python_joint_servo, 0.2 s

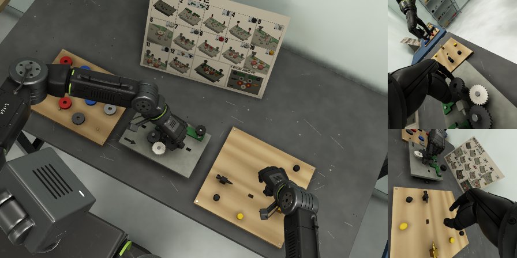R joints 103 87 -119 108 106 -43 -34, 449 -363 147, 0 0 -100, 71 70 0, 11, tips 13 23 104, 13 56 106, 5 36 63, -8 34 55, -18 33 50. L joints 72 20 -92 88 93 -47 -32, 461 -77 88, 0 -3 -100, 6 100 -3, 21, tips 13 -16 104, 13 -61 105, 5 -38 52, -9 -36 47, -18 -35 42. Torso joints 809. Base. Camera 34 -251 1396, 35 10 -93, 46 -89 8
right.servo_j([1.804, 1.513, -2.069, 1.886, 1.853, -0.744, -0.595])
right.gripper.move(0.011)
right.move_thumb(0.013, 0.023, 0.104)
right.move_index(0.013, 0.056, 0.106)
right.move_middle(0.005, 0.036, 0.063)
right.move_ring(-0.008, 0.034, 0.055)
right.move_little(-0.018, 0.033, 0.050)
left.servo_j([1.256, 0.346, -1.600, 1.545, 1.622, -0.824, -0.564])
left.gripper.move(0.021)
left.move_thumb(0.013, -0.016, 0.104)
left.move_index(0.013, -0.061, 0.105)
left.move_middle(0.005, -0.038, 0.052)
left.move_ring(-0.009, -0.036, 0.047)
left.move_little(-0.018, -0.035, 0.042)
torso.move(0.809)
base.move(0.000, 0.000, 0.000)

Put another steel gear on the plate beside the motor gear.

right.move_thumb(0.012, 0.023, 0.104)
right.move_middle(0.005, 0.037, 0.062)
left.servo_j([1.244, 0.342, -1.603, 1.533, 1.617, -0.817, -0.575])
left.gripper.move(0.005)
left.move_thumb(0.014, -0.030, 0.101)
left.move_index(0.014, -0.049, 0.102)
left.move_ring(-0.009, -0.035, 0.047)
